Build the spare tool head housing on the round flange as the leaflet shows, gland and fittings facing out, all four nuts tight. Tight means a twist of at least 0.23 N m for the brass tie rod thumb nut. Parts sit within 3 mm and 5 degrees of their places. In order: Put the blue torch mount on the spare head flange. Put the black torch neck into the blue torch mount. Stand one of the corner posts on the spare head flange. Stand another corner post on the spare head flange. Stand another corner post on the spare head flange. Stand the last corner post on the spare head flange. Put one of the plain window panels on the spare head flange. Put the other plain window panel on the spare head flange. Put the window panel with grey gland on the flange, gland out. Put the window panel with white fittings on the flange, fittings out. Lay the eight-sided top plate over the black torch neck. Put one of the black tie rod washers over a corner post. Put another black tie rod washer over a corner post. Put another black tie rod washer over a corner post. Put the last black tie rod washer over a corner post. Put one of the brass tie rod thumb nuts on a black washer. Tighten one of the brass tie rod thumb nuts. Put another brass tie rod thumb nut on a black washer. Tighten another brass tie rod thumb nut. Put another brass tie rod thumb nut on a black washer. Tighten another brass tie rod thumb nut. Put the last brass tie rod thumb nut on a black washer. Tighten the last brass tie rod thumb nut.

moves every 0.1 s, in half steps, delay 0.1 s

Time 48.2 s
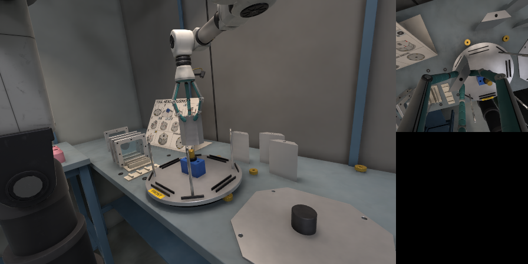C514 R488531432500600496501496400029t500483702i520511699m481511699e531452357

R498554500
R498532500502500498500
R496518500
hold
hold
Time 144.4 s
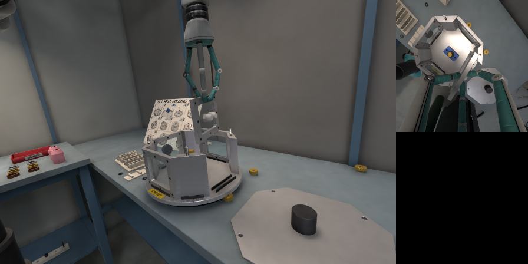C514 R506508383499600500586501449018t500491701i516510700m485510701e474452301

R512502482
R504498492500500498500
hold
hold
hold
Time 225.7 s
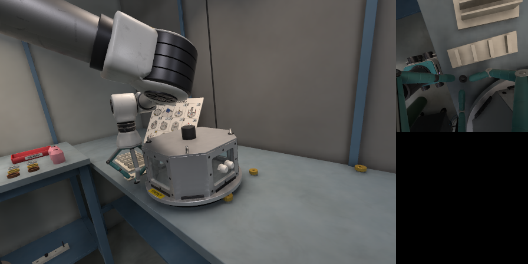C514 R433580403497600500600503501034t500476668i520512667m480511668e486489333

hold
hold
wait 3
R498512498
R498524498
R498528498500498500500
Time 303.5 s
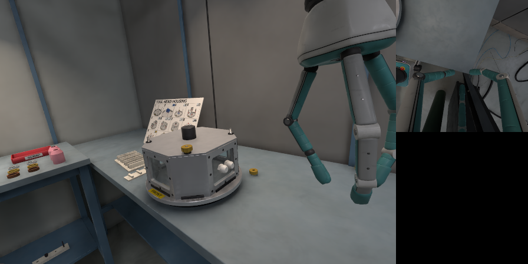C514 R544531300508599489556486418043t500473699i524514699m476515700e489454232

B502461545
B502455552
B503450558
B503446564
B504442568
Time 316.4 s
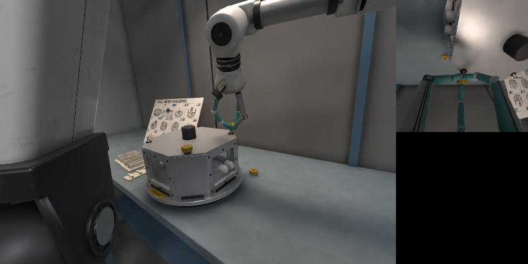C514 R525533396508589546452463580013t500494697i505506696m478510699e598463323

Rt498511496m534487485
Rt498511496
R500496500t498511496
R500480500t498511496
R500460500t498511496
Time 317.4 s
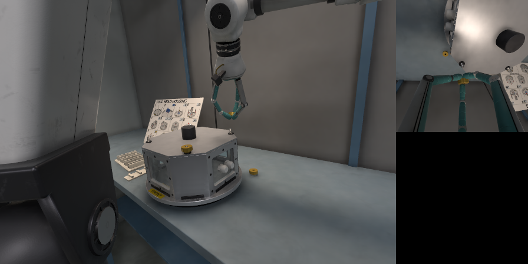C514 R526523396509589545452464580013t500495697i508505698m480513699e598460324

R496482498t498510496
Rt498510496i481496493
R498494498t498510496m531482485
Rt498510497i480496493m531482486
R498496498t498510497
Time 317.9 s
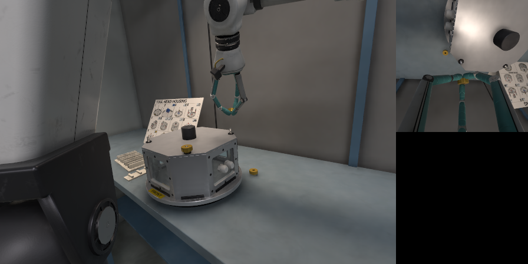C514 R525521396509589545452464580013t500495697i507505698m479512699e598460324

Rt498510496
Rt498511496i481496493
Rt498511496
Rt498510496
Rt498510496
Rt498510496
Rt498510496
Rt498510496
R506502496t498510496
R522514494500504500500t498510496
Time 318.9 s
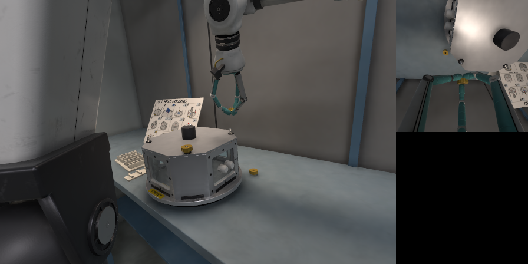C514 R525521396509589545452464580013t500494697i507506698m479512699e598460324

R546530489498516498500t498510497
R570550483494534498500t498510497
R588568480490550498500t498510497i481497493
R596580478488560498500t498510496
R598588478488566500500t498510496
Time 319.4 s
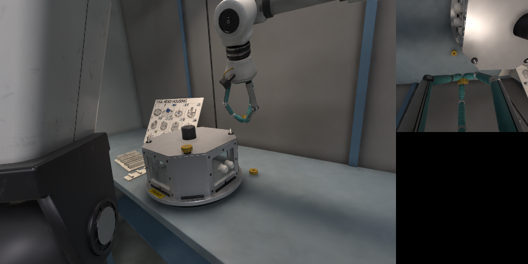C514 R537530394517590540467467589013t500494697i507506698m479511699e600459319

R598592478488568500500t498510496
R596598478488568502500t498510496
R594602480488568502500t498510497
R590604484488568502500t498510497
R586608486488566504500t498510497
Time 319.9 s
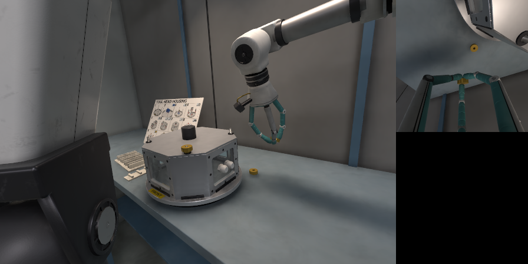C514 R557549389530593521510475596013t500495697i507506698m479511699e600462316

R578610490492554504500t498510496
R568608491494536502500t498510496m532484485e498516502
R550596493t498510496
R530572497t498510496
R512550496502502500500t498510497
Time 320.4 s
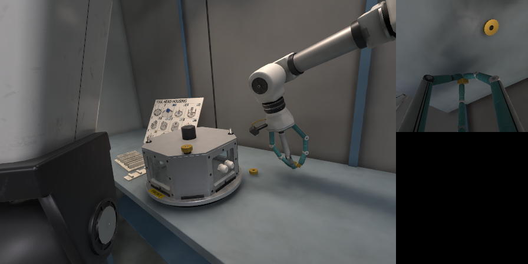C514 R572570386532594507538481590013t500495697i507506698m479512699e599466317

R502530498t498509497i480496493
R500518498t498509497
R498510498t498510496
Rt498510496
Rt498510496
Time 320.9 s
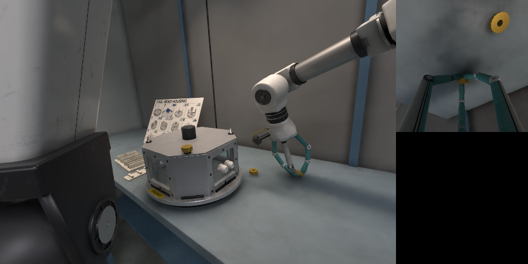C514 R573576386532594507538480590013t500495697i507506698m479512699e599468318

R498498498t498509497
Rt498509497
Rt498509497
Rt498510496
Rt498510496
Rt498510496
Rt498509497
Rt498509497
Rt498509497
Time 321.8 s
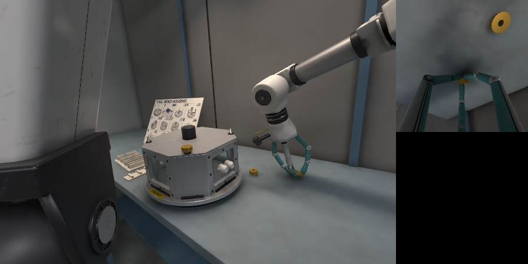C514 R573577386532594507538480590013t500495697i507506698m479512699e599468318

Rt498509497
Rt498509496
R498498498t499505498i490498497m517492494
Rt500500501i500500501m500500501
Rt500499500i501501500m499500500
Rt500498500i501501500m499501500
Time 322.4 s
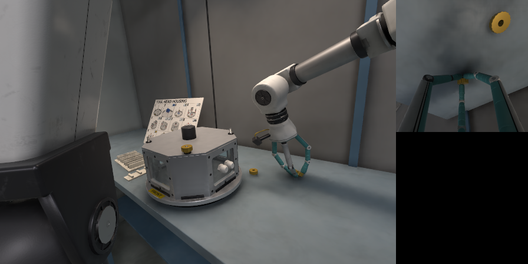C514 R573577386532594507538480590014t500494697i507506698m478512699e599468318

Rt500498499i502501499m498501499
Rt500497500i502501500m497501500
Rt500486501i511505500m493504500
Rt500480502i516508501m489507500
Rt500483501i514507501m492506500
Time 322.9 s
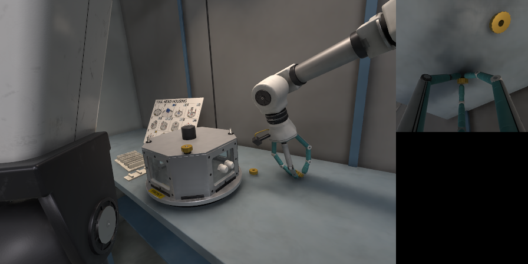C514 R573577386532594507538480590032t500483698i515510698m472515699e599468318

Rt500487502m497503500
Rt500489502m501500501
Rt500490502m503498500
Rt500490502i501500500m504498500
Rt500490502m504498500
R498502496t500490502m504498500
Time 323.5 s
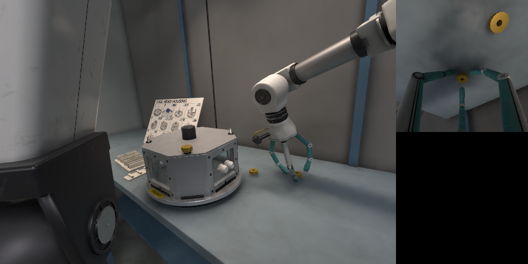C514 R573576387532594507538480590049t500471699i526516699m471517699e599468318

R498500496t500490502m503498500
R498496496t500490502
R498492494
R498486496498500502500t500492502
R502478496498500508500
R506472500496500516500t500499501
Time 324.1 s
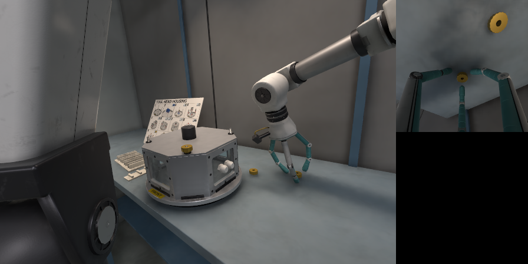C514 R573575386532595507538481590053t500463700i526516699m473516699e599468317

R512470502493500526500t500506499
R516474502493500536500t500508498
R518480504491500540500
R518486504493500538500
R514490504493500532500
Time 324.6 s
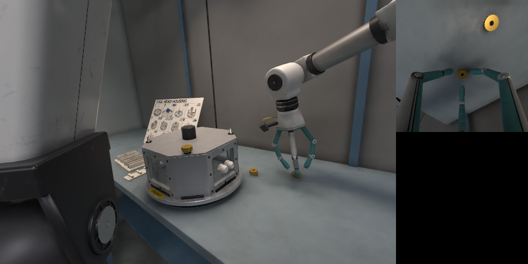C514 R574571386515599502541491591049t500468699i526516699m473516699e601463312

R510494504498500522500
R504496502498500514500
R502496500500500506500
hold
hold
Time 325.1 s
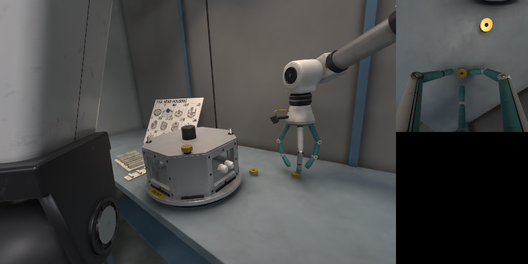C514 R575570387500600500541500591049t500469699i526516699m473516699e602462310

hold
R492508498500510500500m501499500
R488520496500520500500t500510498i488493497m513493497
R488528496500520500500t500502500i499499500m502499500
R492530498t500507499i492495498m509495498
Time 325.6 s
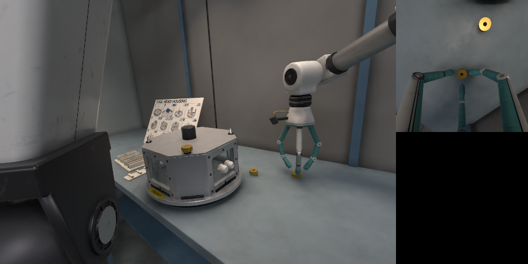C514 R575572387500600500547500588035t500475698i520512698m480512698e602462310

R496522498t500497502i504502502m495503502
R498516498t500498501m496502501
hold
hold
hold
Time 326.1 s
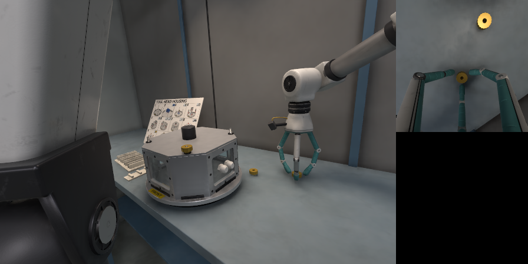C514 R574576387500600500550500587042t500472700i523514700m476514699e601464311

hold
Rt500503500i497498500m502499500
Rt500505500i496497500m504498500
Rt500505500i495497500m504498500
Rt500505500i495497500m504498500
Rt500505500i495498500m504497500
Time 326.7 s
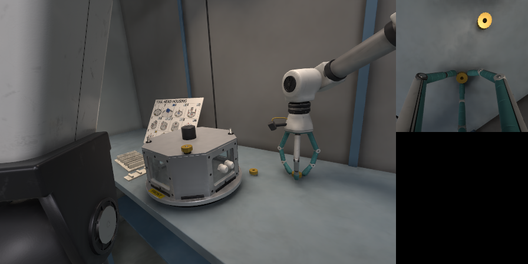C514 R574576387500600500550500587032t500477700i519511700m480512699e601464311

Rt500505500i495498500m504497500
Rt500501500i499500500m504498500
Rt500505498i494496497m506497498
Rt500514495i483490493m516491494
Rt500517494i479487491m519488492
Ri480488492
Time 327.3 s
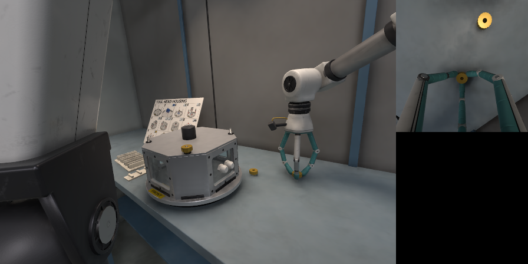C514 R574576387500600500550500587024t500482699i515509699m483510699e601464311

Rt500515495
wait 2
R498488498
R496478498
R486462502502498500500
R472444505502492500500
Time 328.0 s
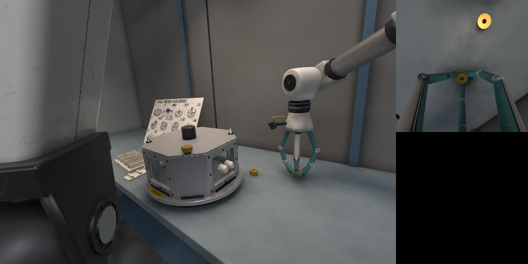C514 R574574387500600500550500587023t500482699i515509699m484510699e601463311

R452412509500476500500
R432384513500456500500t500516495i478487492m522485491
R414362512500440500500t500519494i476486490m524484489
R404350514500430500500t500521492i473485488m527482487
R396348512498424498500
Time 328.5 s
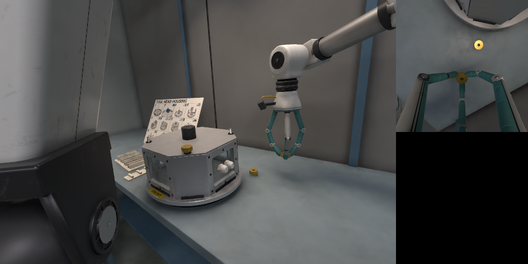C514 R563556389500600501529500596023t500482699i514509699m484510699e601461311

R392348514498422498500t500521493
R386352514498422498500t500520493i474484488e481496570
R380360518498424500500
R372376521500430500500
R369398523500440500500
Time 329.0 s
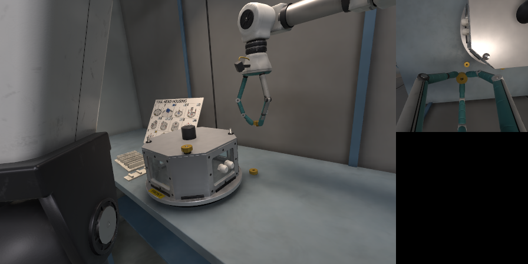C514 R542528393500600500478500598023t500483698i514509699m484510699e598461322

R390438520500458500500
R416472516
R450496509
R472502503
hold
